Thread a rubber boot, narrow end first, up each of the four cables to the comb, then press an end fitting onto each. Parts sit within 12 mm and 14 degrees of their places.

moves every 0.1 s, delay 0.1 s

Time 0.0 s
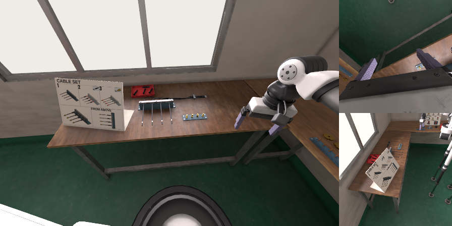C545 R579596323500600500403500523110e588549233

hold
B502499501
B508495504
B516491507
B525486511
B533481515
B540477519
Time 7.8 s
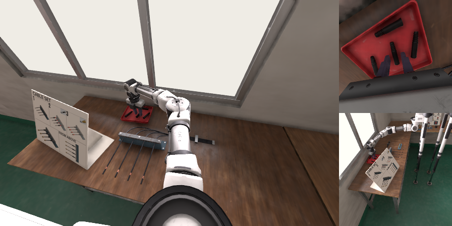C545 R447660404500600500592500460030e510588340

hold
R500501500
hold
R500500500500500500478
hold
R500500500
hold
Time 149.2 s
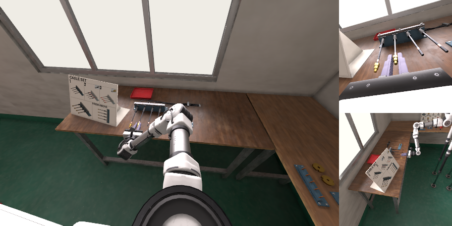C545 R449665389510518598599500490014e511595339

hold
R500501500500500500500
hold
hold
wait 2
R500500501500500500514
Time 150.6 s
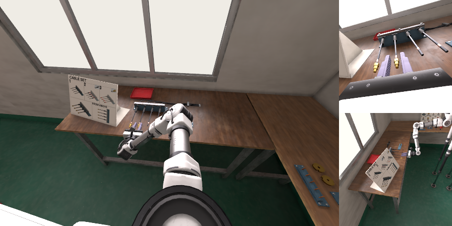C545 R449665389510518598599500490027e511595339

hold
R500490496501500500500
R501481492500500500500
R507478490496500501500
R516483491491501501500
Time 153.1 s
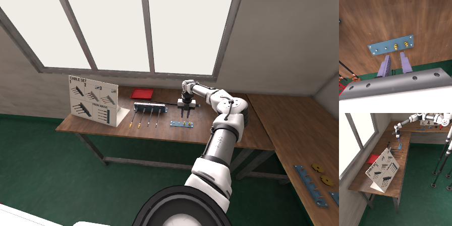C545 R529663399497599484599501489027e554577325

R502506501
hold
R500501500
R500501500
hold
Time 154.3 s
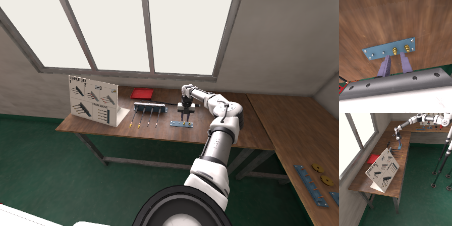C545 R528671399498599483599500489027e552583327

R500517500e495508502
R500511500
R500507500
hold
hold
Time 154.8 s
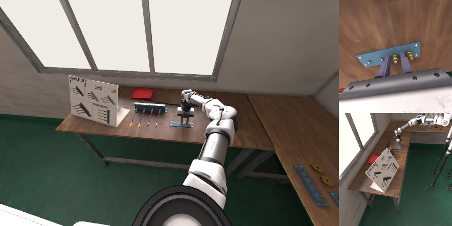C545 R528679398498598482599500489027e550588327

hold
R500500500500500500473
hold
hold
hold
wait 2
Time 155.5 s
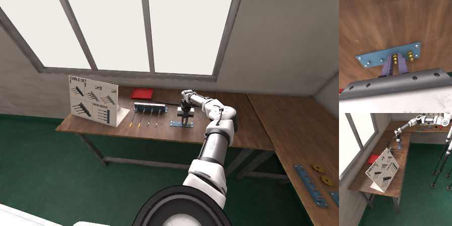C545 R528679398498598482599500489014e550588327

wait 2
R499491500
R499481500501500499500
R499469499
R498463499502500500500
R490466498507500500500e514470492
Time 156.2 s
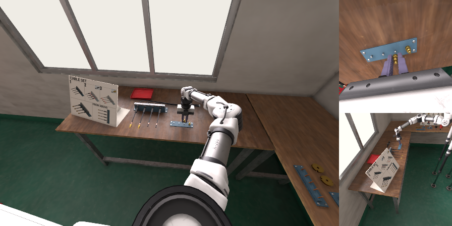C545 R528671398499599484599499489014e552584326

R482474495512500499500
R473482491519500498500
R468487489523500498500
R463488488526499498500e511466484
R461488487526499498500
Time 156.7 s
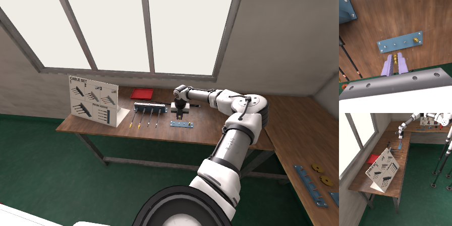C545 R516660395502599513599499489014e561569319

R460489486526499498500
R460492485526500498500
R459497485527500498500
R461500485527500498500
R462503486527499498500
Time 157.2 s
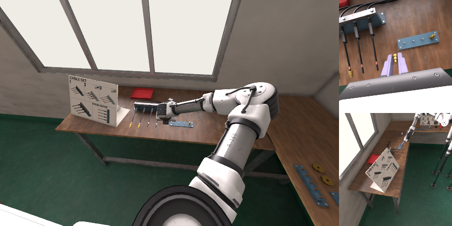C545 R496655388506583556600499490014e560558317

R462506487528499498500
R462507487528500497500
R461507486528500497500
R462506485527500498500
R464506484527500498500
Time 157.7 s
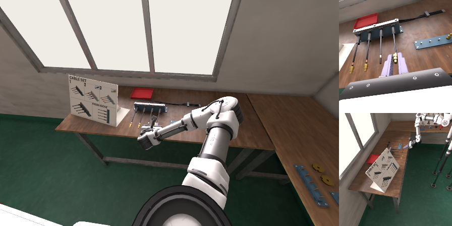C545 R477658380508548587600499491014e550578328

R469506485523500498500
R475508488518500498500e466539507
R486514495511500499500e484537498
R494519501505500499500e498534492
R499515505e505524492
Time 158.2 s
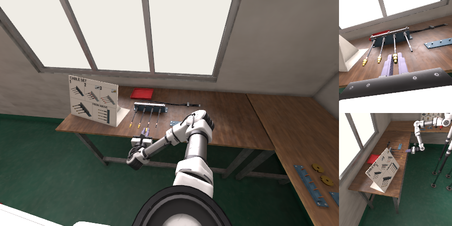C545 R465663375509518598600500491014e532599334

R500507507e507514494
R500503505e507509495
R500501503e507508494
Re506508494
R500500501e506508495
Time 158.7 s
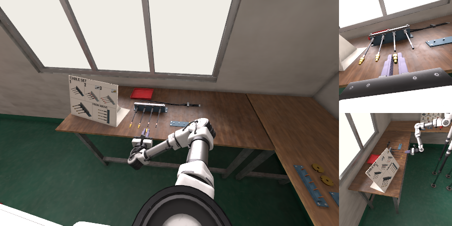C545 R464667377509518598600499491014e535608330

hold
hold
hold
hold
R500500501
R501499502
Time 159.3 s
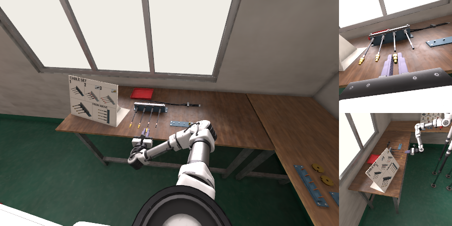C545 R464666377509518598600499491014e536610329

R501499503
R500499504
R500499504
R500499504
R500500505
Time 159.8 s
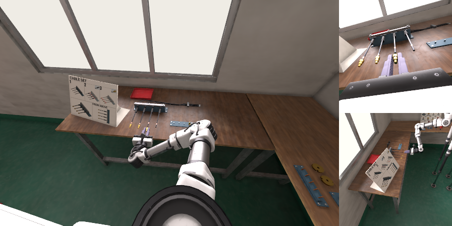C545 R464666379509518598600499491014e536609329

R500500506
R501500505
R501500505
R501500506
R500500506
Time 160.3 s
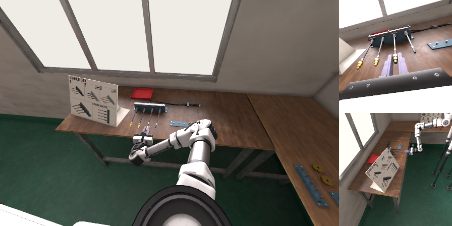C545 R465666382509518598600499491014e537608329

R500500505
R501500505
R501500505
R501500506
R500500506
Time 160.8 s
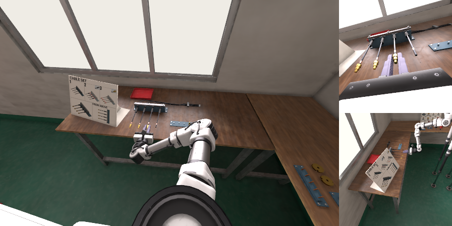C545 R465666385509518598600499491014e537608330

R500500505
R500501505
R500501505
R500500505
R500500507
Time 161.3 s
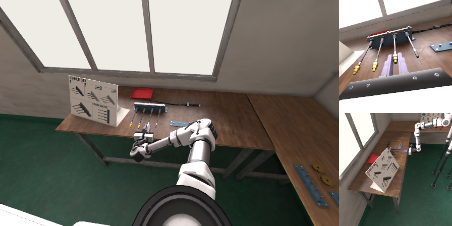C545 R465666387509518598600499491014e537608330

R501500508
R502500508501500500500
hold
hold
R502499506
hold
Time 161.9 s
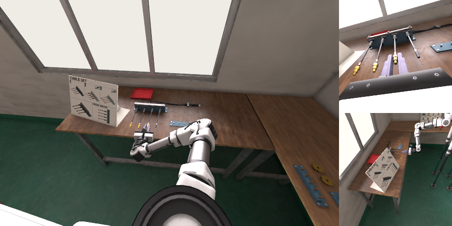C545 R465666388509518598600499491014e536608330

R500501500500500500500
hold
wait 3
R500500501500500500514
R500500501500500500513
hold
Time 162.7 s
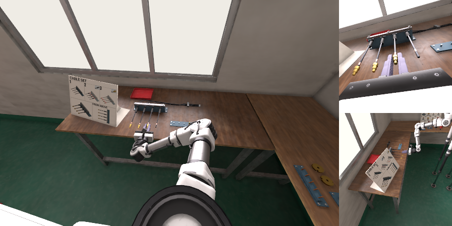C545 R465666387509518598600499491014e536608330

hold
R500500500
hold
hold
hold
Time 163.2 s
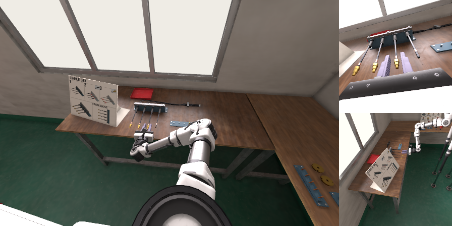C545 R465666388509518598600499491027e536608330

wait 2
R500490495
R501481491
R506478490496500500500
R514482492491501501500
R524488499485501501500
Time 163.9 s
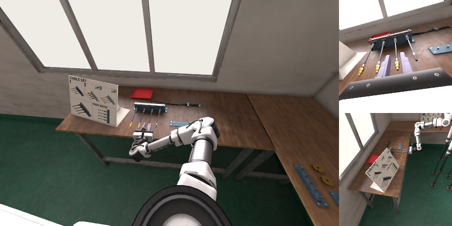C545 R466661385509520598600499491027e539605330

R533493506481500501500
R540496509477500502500
R543496509475500502500
R545495508474500502500
R544494507473500502500
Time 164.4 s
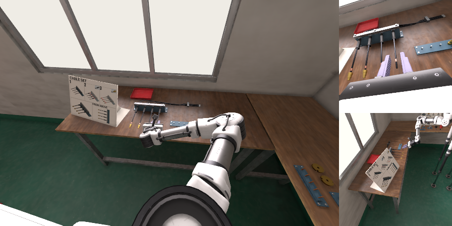C545 R482657387508552585600499491027e559589322

R545495507473501502500
R544496508473501502500
R544498508473501503500
R543500509473501503500
R544503509473501503500
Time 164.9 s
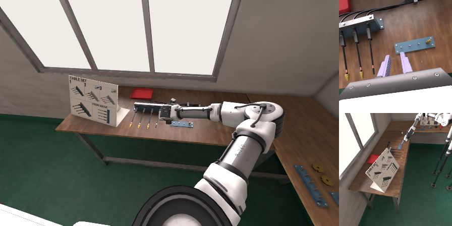C545 R505655390506585553600498491027e569569312

R544505510473501503500
R544507510473501503500
R541507510473500503500
R537505510475500503500
R532505509478500503500
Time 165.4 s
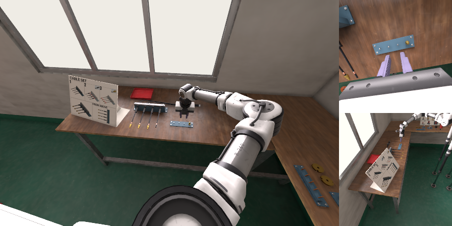C545 R527657396502600509599499489027e567571315

R524511507484500502500
R517518505490500501500e481518516
R509517502495501500500e488512510
R504512501e494506505
R501507500e498504502
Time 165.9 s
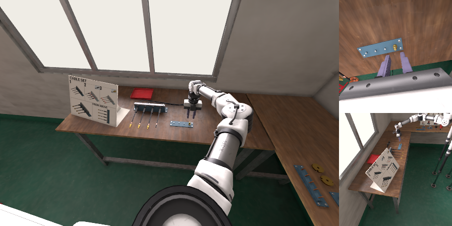C545 R538663399497599483599501489027e557580323

hold
hold
R500501500
hold
hold
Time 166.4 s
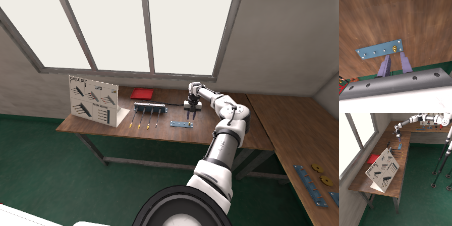C545 R538665399498599483599500489027e557582323

hold
R500508498
R499517496499499500500
R498525496
R498526498
R499522499
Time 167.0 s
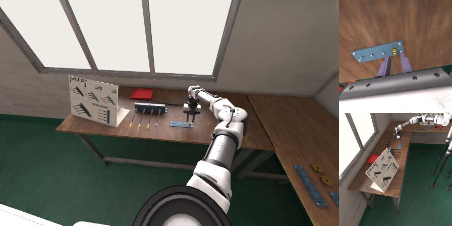C545 R538672397498598482599500490027e556586324

R500517500
R500511500
R500508500
hold
hold
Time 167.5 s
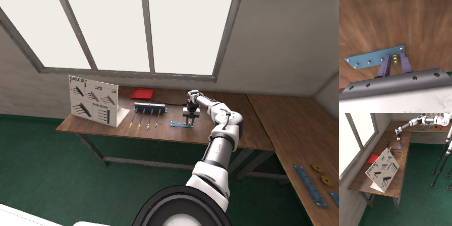C545 R538679397498598482599500490027e555591324

hold
R500500500500500500473
hold
hold
hold
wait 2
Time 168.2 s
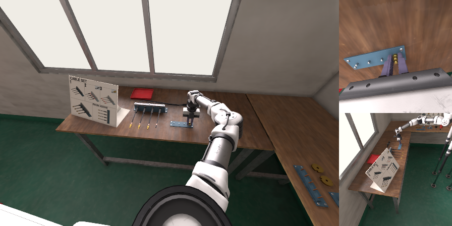C545 R538679397498598483599500490014e555591324

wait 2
R500491500
R500481500501500499500
R499469500
R498464498502500500500e511476495
R491467496507500500500
R483474494513501499500
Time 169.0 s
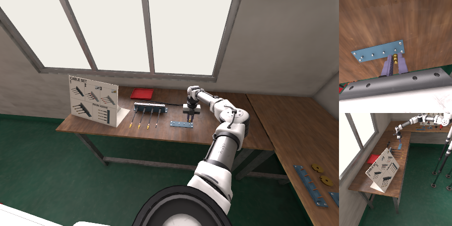C545 R537669397499599484599500490014e558585322

R473483490520501498500
R468487488524500497500
R465490486526500497500e520474477
R463489486526500498500
R462491486526500498500
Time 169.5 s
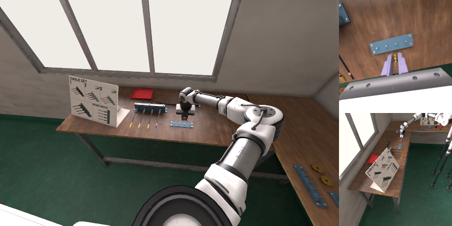C545 R525660393504598519599498489014e570572311

R462493486526500498500
R463497486527500497500
R464501485527500497500
R463504485528500497500
R464507485528500497500
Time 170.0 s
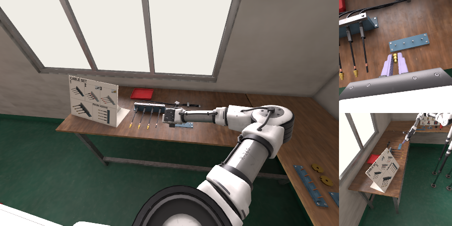C545 R506657385508579561599499488014e572572309

R464507485528500497500
R466507484528501497500
R466507484528501497500
R467507483527500497500
R471507486523500497500
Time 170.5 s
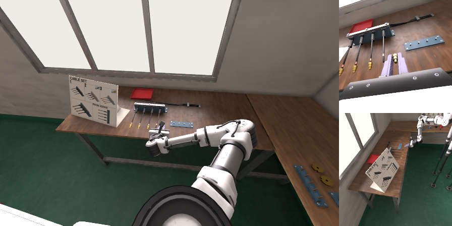C545 R488660377511542590599500488014e562596317

R477508489519501497500e470540507
R485514495512501498500e483539496
R493520500506500499500e495534488
R499516506e502522488
R501508508e504512491
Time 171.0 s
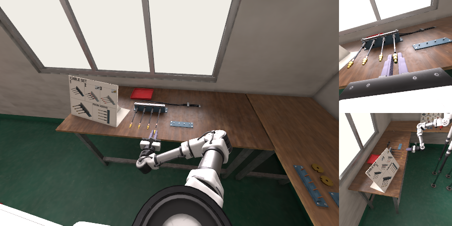C545 R478666373513515598599500487014e550615319

R501502506e503505495
R500501503
hold
hold
R500500501
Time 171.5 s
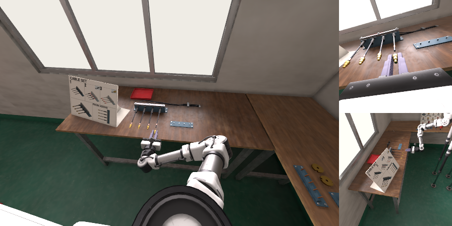C545 R478668375512515598599500487014e551619317

hold
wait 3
R500500501
R500500503
R500500504
R500499504
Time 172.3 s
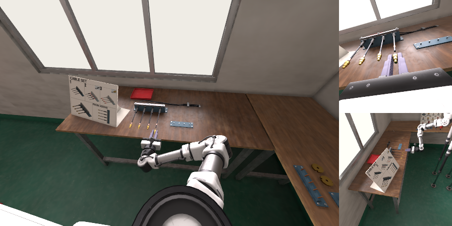C545 R478668376512515598599500487014e551619317

R500499504
R501499505
R501500506
R501500507
R500500506
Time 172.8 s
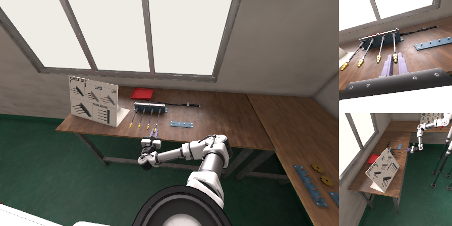C545 R478668378513515598599500487014e551618317

R500500506
R501500506
R501499506
R501499506
R500500506
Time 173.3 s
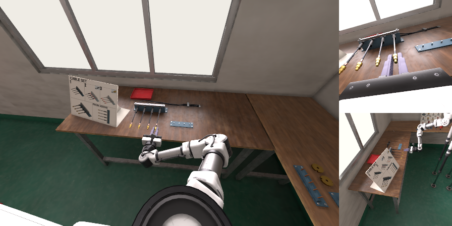C545 R478668382513515598599500487014e551617318

R501501506
R501500506
R501500506
R501500506
R500500506
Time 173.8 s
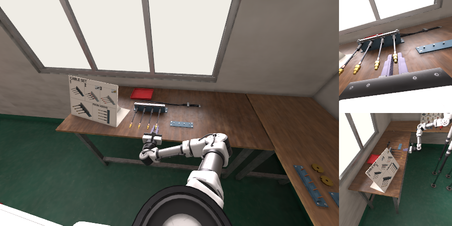C545 R479668385513515598599500487014e551617318

R501499507
R501499510
R502499510
hold
hold
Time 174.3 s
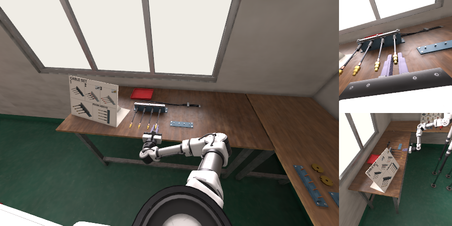C545 R478668386512515598599500488015e550617319

R502499506
hold
R500501500500500500500
hold
hold
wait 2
